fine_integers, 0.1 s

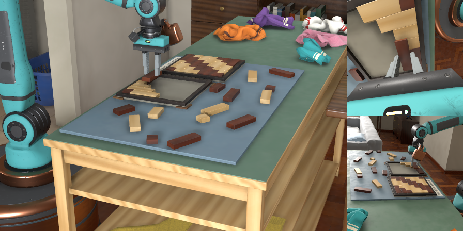R 556 -50 63, 0 -1 -100, -97 25 0, 29. Camera 938 -1744 612, -17 91 -38, 98 18 -1
55581,-5025,6329,19158,-24821,28,2860

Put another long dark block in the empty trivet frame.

55955,-4137,5861,19408,-24684,-60,1862
